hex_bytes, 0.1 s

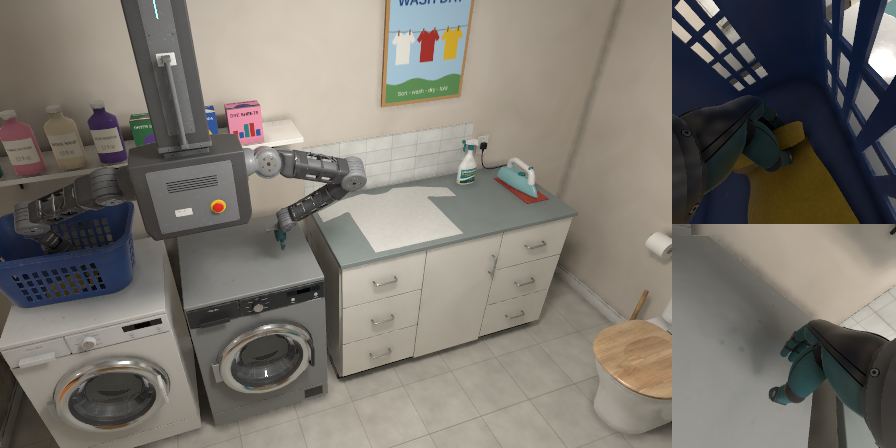R -260 1219 1648, 1 100 1, -34 -1 94, 54, tips 15 12 124, 21 81 125, 4 82 125, -13 82 122. L -1056 1296 1493, -13 99 -7, -86 -15 -49, 18, tips 16 -33 122, 21 -65 124, 4 -68 124, -13 -66 122. Base. Camera 2166, -1 56 83, 100 1 0

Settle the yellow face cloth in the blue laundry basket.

8008008008008008006DF8008008008008008008008008008008008007FE80C8017D97FC7FDFD47F97EE800801811800800800800800800800800800800
